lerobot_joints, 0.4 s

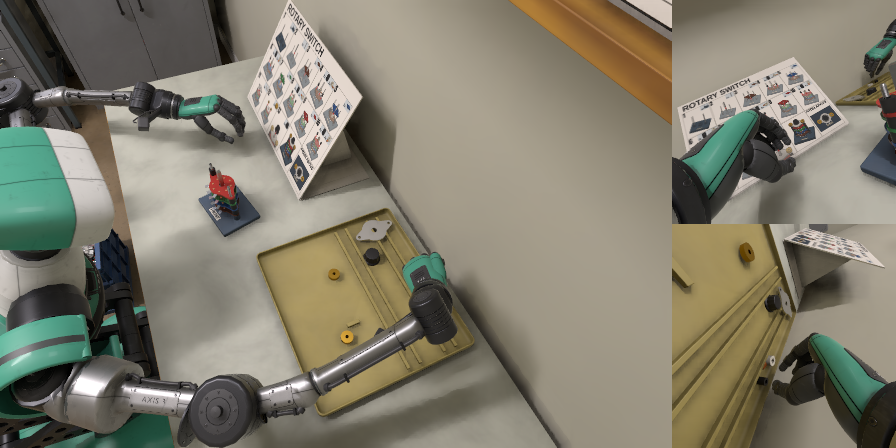R joints 121 42 -75 42 116 -73 -99, 790 -330 53, 57 -4 -82, 8 100 1, 7, tips 16 31 124, 16 63 126, 7 43 74, -10 41 66, -21 39 59. L joints 113 98 -77 134 76 -21 34, 569 224 78, 50 -43 -75, -75 22 -63, 20, tips 15 -30 124, 21 -64 125, 4 -65 125, -12 -65 122, -27 -67 109. Torso joints 47. Base. Camera 432 -577 806, 27 51 -82, 89 -45 2
{"right_j1.pos": 121.4, "right_j2.pos": 41.6, "right_j3.pos": -75.2, "right_j4.pos": 41.7, "right_j5.pos": 116.0, "right_j6.pos": -72.8, "right_j7.pos": -98.8, "right_grip.pos": 7, "right_thumb_x.pos": 15.5, "right_thumb_y.pos": 31.0, "right_thumb_z.pos": 124.4, "right_index_x.pos": 15.6, "right_index_y.pos": 62.7, "right_index_z.pos": 125.5, "right_middle_x.pos": 6.6, "right_middle_y.pos": 43.4, "right_middle_z.pos": 73.9, "right_ring_x.pos": -10.0, "right_ring_y.pos": 40.6, "right_ring_z.pos": 65.7, "right_little_x.pos": -21.2, "right_little_y.pos": 38.6, "right_little_z.pos": 59.3, "left_j1.pos": 112.6, "left_j2.pos": 97.6, "left_j3.pos": -77.4, "left_j4.pos": 133.9, "left_j5.pos": 76.0, "left_j6.pos": -20.9, "left_j7.pos": 34.1, "left_grip.pos": 21, "left_thumb_x.pos": 14.8, "left_thumb_y.pos": -29.5, "left_thumb_z.pos": 124.3, "left_index_x.pos": 21.0, "left_index_y.pos": -63.9, "left_index_z.pos": 125.2, "left_middle_x.pos": 4.1, "left_middle_y.pos": -64.6, "left_middle_z.pos": 124.9, "left_ring_x.pos": -12.4, "left_ring_y.pos": -65.0, "left_ring_z.pos": 121.7, "left_little_x.pos": -27.4, "left_little_y.pos": -67.1, "left_little_z.pos": 109.3, "t1.pos": 47.2, "forward.pos": 0.0, "left.pos": 0.0, "turn_left.pos": 0.0}

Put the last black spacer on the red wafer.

{"right_j1.pos": 120.2, "right_j2.pos": 39.2, "right_j3.pos": -74.4, "right_j4.pos": 36.1, "right_j5.pos": 115.7, "right_j6.pos": -73.1, "right_j7.pos": -103.2, "right_grip.pos": 8, "right_thumb_x.pos": 15.6, "right_thumb_y.pos": 31.5, "right_thumb_z.pos": 124.4, "right_index_x.pos": 15.4, "right_index_y.pos": 61.8, "right_index_z.pos": 125.6, "right_middle_x.pos": 6.5, "right_middle_y.pos": 43.5, "right_middle_z.pos": 73.6, "right_ring_x.pos": -10.0, "right_ring_y.pos": 40.6, "right_ring_z.pos": 65.1, "right_little_x.pos": -21.0, "right_little_y.pos": 38.6, "right_little_z.pos": 59.4, "left_j1.pos": 112.6, "left_j2.pos": 97.6, "left_j3.pos": -77.4, "left_j4.pos": 133.8, "left_j5.pos": 76.0, "left_j6.pos": -20.9, "left_j7.pos": 34.1, "left_grip.pos": 21, "left_thumb_x.pos": 14.8, "left_thumb_y.pos": -29.3, "left_thumb_z.pos": 124.3, "left_index_x.pos": 21.0, "left_index_y.pos": -64.0, "left_index_z.pos": 125.3, "left_middle_x.pos": 4.1, "left_middle_y.pos": -64.1, "left_middle_z.pos": 124.9, "left_ring_x.pos": -12.5, "left_ring_y.pos": -65.2, "left_ring_z.pos": 121.7, "left_little_x.pos": -27.3, "left_little_y.pos": -67.0, "left_little_z.pos": 109.3, "t1.pos": 47.2, "forward.pos": 0.1, "left.pos": 0.0, "turn_left.pos": 0.0}
